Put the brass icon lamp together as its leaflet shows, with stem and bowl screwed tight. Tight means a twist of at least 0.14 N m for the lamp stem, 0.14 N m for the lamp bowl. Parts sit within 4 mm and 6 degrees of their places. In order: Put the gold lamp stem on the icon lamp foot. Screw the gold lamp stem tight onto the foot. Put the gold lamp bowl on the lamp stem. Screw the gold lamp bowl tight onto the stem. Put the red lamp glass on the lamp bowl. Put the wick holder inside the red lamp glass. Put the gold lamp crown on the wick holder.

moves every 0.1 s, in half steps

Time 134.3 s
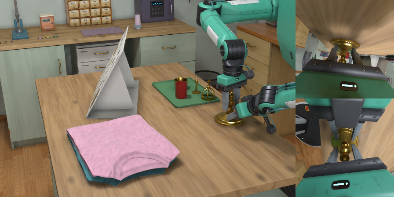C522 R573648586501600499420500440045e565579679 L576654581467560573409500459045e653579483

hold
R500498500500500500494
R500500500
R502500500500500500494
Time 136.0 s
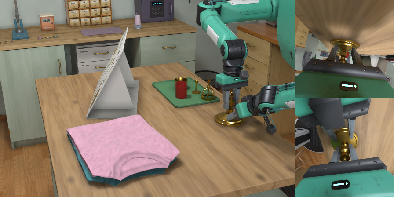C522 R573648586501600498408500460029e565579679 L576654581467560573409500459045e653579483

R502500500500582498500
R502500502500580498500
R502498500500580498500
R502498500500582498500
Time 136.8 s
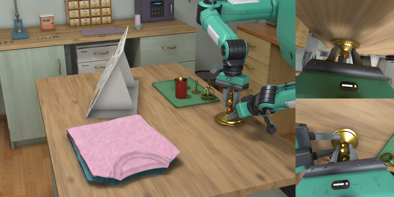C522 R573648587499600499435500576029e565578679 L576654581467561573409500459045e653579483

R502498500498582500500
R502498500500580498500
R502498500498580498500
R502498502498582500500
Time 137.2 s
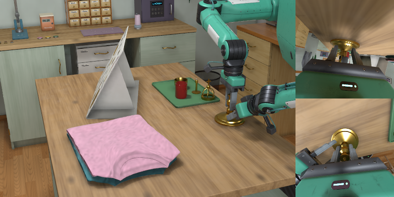C522 R573648587499600499490501599029e565578678 L576654581467561573409500459045e653579483

R500498502500580500500
R500498502500580500500
R502498502500580500500
R502498502500582500500
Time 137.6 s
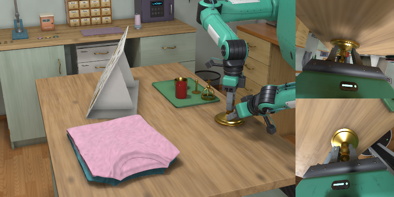C522 R573648587499600500547501588029e565577678 L576654581467560573409500459045e653579483

R502498500500582500500
R502498500500562500500
R502498500500532500500
hold
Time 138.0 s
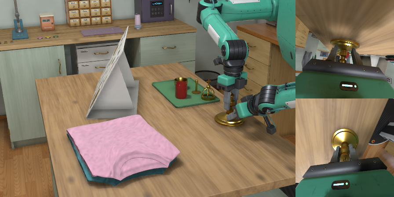C522 R573648587499600500579501561029e565577678 L576654581467561573409500459045e653579483

hold
R502498500500500500516
hold
hold
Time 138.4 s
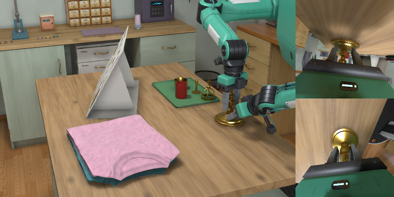C522 R573648586499600500580501560045e565577678 L576654581467561573409500459045e653579483

R500500502
hold
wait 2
R502498502500474500500
R502498502500426500500
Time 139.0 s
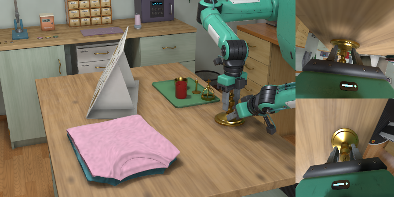C522 R573648587499600500576500565045e565577678 L576654581467560573409500459045e653579483

R500498500500390500500
R500500500500380502500
R502500500500378502500
R502498502500378500500
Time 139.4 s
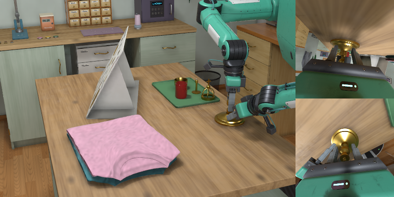C522 R573648587499600499503501600045e565577678 L576654581467560573409500459045e653579483

R502498502500376500500
R500500500500380500500
R502500500500380500500
R502498500498380500500
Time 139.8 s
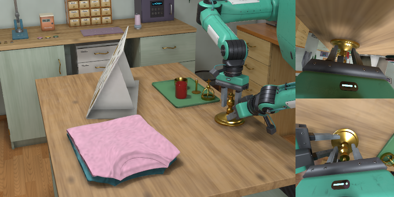C522 R573648587500600499431500572045e565578679 L576654581467561573409500459045e653579483

R502498502498378500500
R502498502500378502500
R502500500500380502500
R502500500500380500500
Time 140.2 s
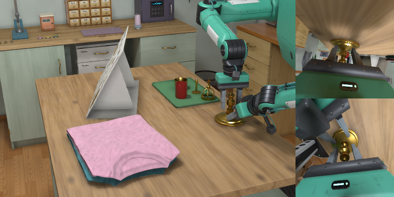C522 R573648587500600498400500490045e565579679 L576654581467561573409500459045e653579483

R502498500500406500500
R502498500500454500500
R502498502500486500500
hold
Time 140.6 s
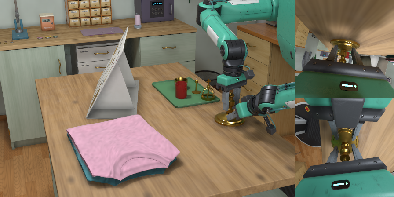C522 R573648586501600499420500440045e565579679 L576654581467560573409500459045e653579483

hold
hold
R500500500500502500494
hold
R502498500500500500494
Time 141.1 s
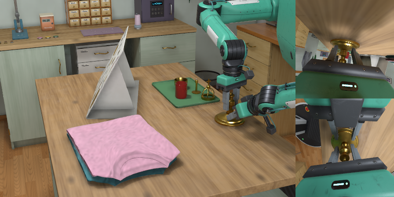C522 R573648586501600499420500441039e565579679 L576654581467560573409500459045e653579483

R502498502500500500494
R502498502500500500494
R500500502500500500494
R502500500500500500494
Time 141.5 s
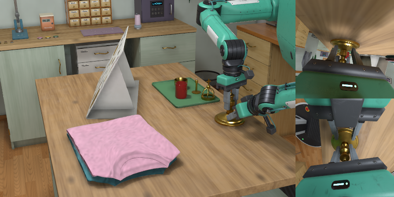C522 R573648587501600499420500441029e565579679 L576654581467560573409500459045e653579483

hold
R502500500500500500494
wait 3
R502498502
hold
hold
R502498502500518500500
R502498500500550500500
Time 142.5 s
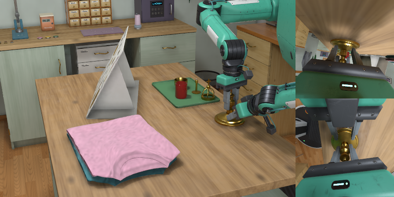C522 R573648587501600499414500449029e565579679 L576654581467560573409500459045e653579483

R500498500500572500500
R500498500500580500500
R500498500500580500500
R500500502500580500500
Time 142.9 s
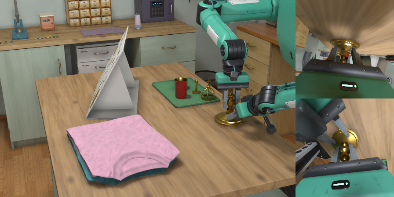C522 R573648587500600499400500505029e565578679 L576654581467561573409500459045e653579483

R500500502500580500500
R500500502500580500500
R502500502500582500500
R502500502500582500500
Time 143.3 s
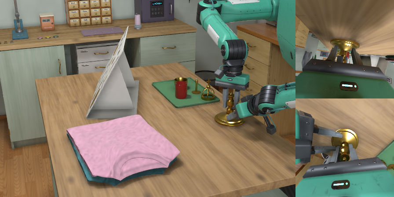C522 R573648587499600499416500554029e565578679 L576654581467560573409500459045e652579483

R502500502500580500500
R502500500500580500500
R502498500500580500500
R502498500498582500500
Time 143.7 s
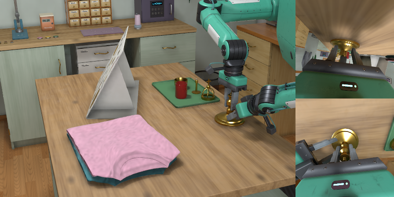C522 R573648587499600499461500592029e565577678 L576654581467561573409500459045e653579483

R502498502498580500500
R502498502500580500500
R502500502498580500500
R500500500498582500500
